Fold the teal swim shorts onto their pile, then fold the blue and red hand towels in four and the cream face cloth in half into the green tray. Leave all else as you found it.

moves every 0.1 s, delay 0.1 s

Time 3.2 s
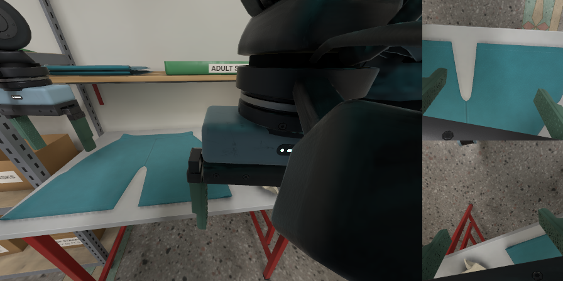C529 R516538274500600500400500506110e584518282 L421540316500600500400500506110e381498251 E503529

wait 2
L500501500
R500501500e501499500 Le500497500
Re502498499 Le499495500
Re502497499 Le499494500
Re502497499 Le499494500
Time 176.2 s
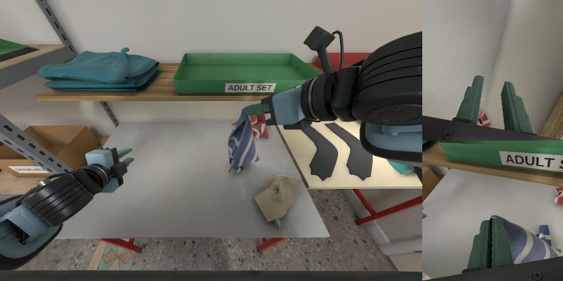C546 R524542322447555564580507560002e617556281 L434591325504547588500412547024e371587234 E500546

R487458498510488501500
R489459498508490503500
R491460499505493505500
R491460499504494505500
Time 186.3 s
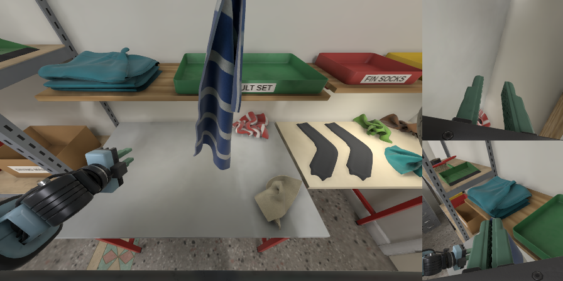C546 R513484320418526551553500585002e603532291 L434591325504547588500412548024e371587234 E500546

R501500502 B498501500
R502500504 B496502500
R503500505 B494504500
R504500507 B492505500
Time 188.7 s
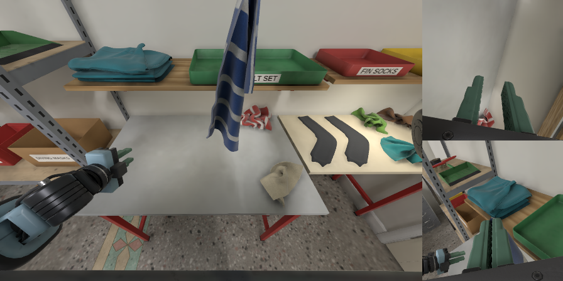C546 R522484338418526551553500585002e604535291 L434591325504547588500412548024e371587234 E500546

hold
hold
hold
hold
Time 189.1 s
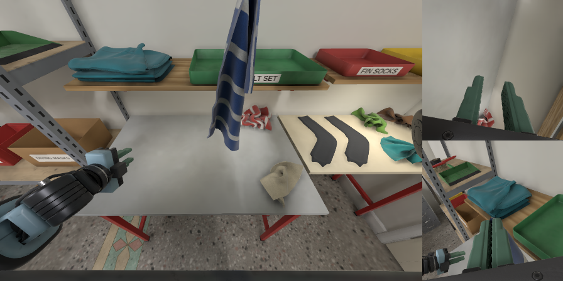C546 R522484338418526551553500585002e604535291 L434591325504547588500412548024e371587234 E500546

hold
hold
hold
hold
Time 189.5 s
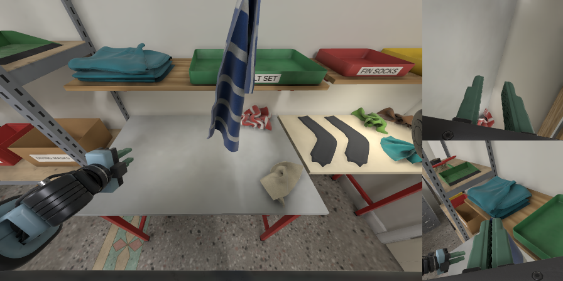C546 R522484338418526551553500585002e604535291 L434591325504547588500412548024e371587234 E500546

hold
hold
hold
hold
hold
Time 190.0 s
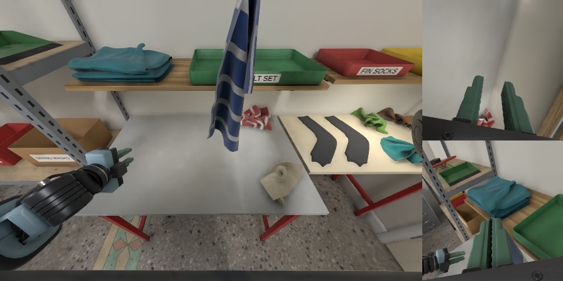C546 R522484338418526551553500585002e604535291 L434591325504547588500412548024e371587234 E500546

hold
hold
hold
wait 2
L505499500499500496505
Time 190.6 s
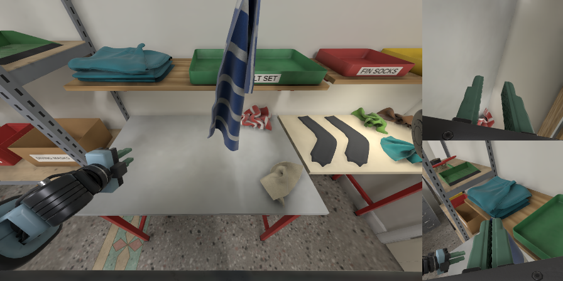C546 R522484338418526551553500585002e604535291 L434591325504547588500412548024e371587234 E500546

L510498500498501491504
L513497500497501489500
L514496499497501488503
L515496499497501487500
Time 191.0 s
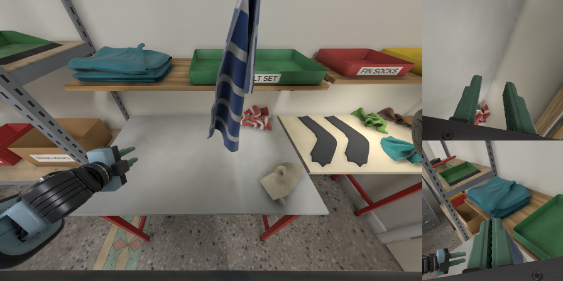C546 R522484338418526551553500585002e604535291 L438590325511549586489414551028e373589235 E500546

L516496498496501486503
L517495498496501485500
L517495498497501485503
L518495497496501484500
